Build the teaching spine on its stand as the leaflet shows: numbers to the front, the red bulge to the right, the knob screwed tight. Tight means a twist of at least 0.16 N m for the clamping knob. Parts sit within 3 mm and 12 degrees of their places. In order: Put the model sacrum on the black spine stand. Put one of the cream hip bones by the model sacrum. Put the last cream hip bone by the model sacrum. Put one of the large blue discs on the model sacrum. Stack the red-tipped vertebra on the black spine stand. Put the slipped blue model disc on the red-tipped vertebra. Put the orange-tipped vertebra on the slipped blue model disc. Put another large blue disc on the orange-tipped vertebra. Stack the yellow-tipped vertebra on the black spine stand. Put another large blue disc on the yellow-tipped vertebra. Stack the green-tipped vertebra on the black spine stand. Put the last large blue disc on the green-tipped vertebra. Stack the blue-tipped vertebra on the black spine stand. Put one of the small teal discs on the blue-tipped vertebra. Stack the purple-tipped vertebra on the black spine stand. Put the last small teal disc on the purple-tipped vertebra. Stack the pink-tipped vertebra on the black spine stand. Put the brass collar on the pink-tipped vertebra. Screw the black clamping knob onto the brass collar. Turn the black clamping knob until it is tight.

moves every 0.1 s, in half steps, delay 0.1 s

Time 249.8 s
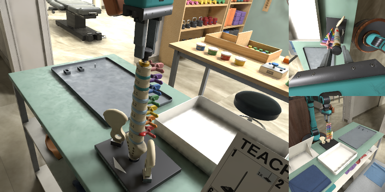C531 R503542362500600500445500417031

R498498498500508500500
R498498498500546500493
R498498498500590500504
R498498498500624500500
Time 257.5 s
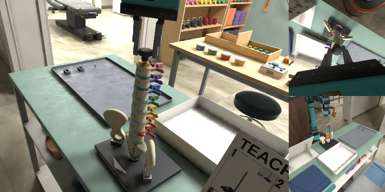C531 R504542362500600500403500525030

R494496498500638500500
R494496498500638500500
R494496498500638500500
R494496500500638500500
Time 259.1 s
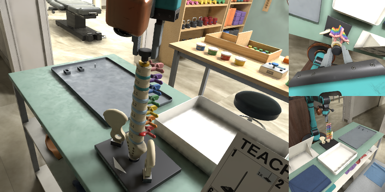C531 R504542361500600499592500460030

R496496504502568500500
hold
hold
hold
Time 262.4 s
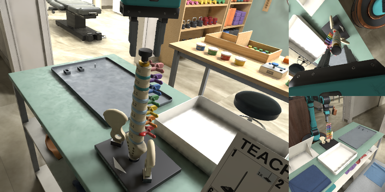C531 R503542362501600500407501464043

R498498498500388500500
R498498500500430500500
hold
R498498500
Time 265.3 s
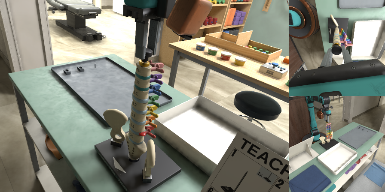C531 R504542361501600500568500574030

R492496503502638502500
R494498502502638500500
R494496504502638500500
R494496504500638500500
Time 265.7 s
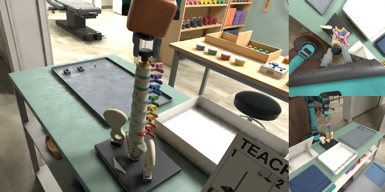C531 R504542361500600499600500500030

R494496504502638500500
R496496504502612500500
R496496504502568500500
hold
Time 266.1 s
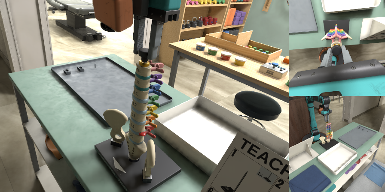C531 R504542361500600499573500432030

hold
hold
R496496504502500500500
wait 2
R498496504502500500515
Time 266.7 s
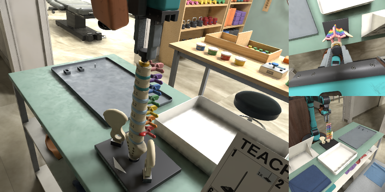C531 R503542361500600500568500427030

R498496504502498500513
hold
hold
R496498498500476500500
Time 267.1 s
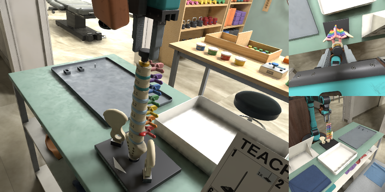C531 R504542362499600500569500427043

R496498498500432500500
R498498498500392500500
R498498498500368500500
R498498498500364500500
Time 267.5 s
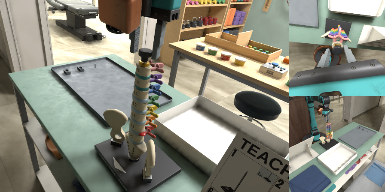C531 R503542362499600500592501461043

R498498500500362500500
R498498500500362500500
R498498500500362500500
R498498498500362500500
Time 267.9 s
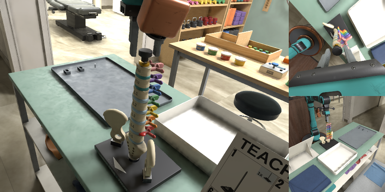C531 R504542362499600500591501541043

R498498498502362500500
R498498498502362500500
R498498500502362500500
R498496500500362498500
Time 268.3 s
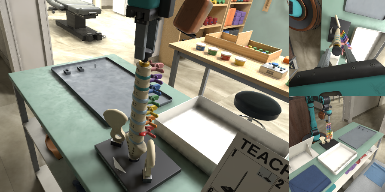C531 R504542362499600500532500595043

R498496500500362498500
R496496498500364500500
R496498498500364500500
R498498498500364500500
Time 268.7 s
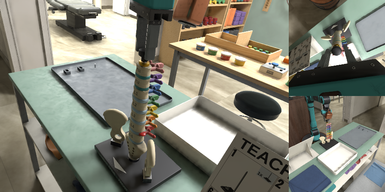C531 R503542362500600499452501588043

R498498500502362500500
R498498500502362502500
R498498500500362502500
R498498498500362500500
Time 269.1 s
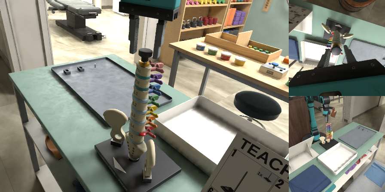C531 R503542362500600500403500525043

R498498498500362500500
R498498498500362500500
R498496500500362500500
R498498500500388500500
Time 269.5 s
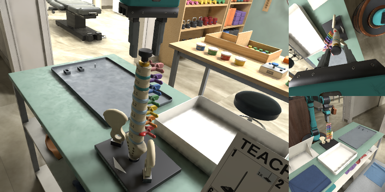C531 R503542362500600500416500445043

R498496500500432500500
R498498498
hold
hold
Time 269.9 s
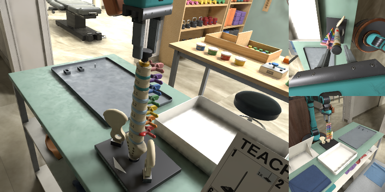C531 R503542362500600500445501417043

R498498500500500500500
hold
hold
R498498498500500500481
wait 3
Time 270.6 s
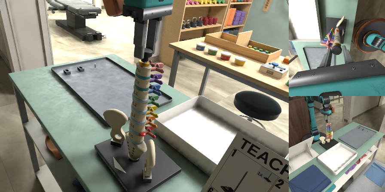C531 R503542362500600500445500417031

R498498500500524500500
R498498500500568500494
R498498500500610500500
R498496498500632500500
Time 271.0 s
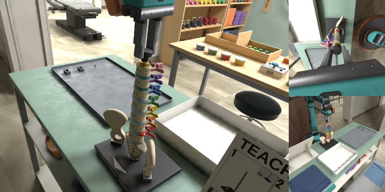C531 R503542362500600500434500425030

R498496498500636500500
R496496498500636500500
R496496498500638500500
R496496498500638500500
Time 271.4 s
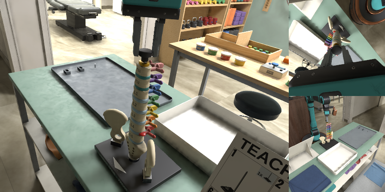C531 R504542362500600500401500484030

R494496498500638500500
R494496498500638500500
R494496498500638500500
R494496498500638500500
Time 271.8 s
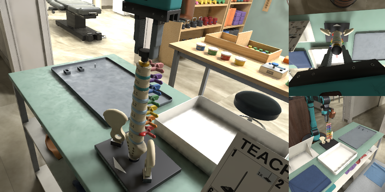C531 R504542362500600500428500570030

R494496498500638500500
R492496501500638500500
R492496501500638500500
R492496501500636500500
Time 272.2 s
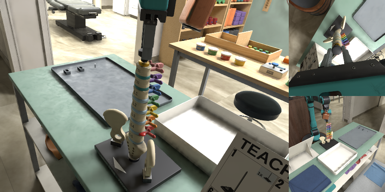C531 R504542361501600500503500600030

R492496503500636502500
R492496503500638502500
R492496503502638502500
R492496503502638500500
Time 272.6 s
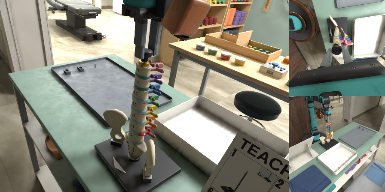C531 R504542361500600499575500566030

R494496502502638500500
R494496504500638500500
R494496504502638500500
R496496504502638500500
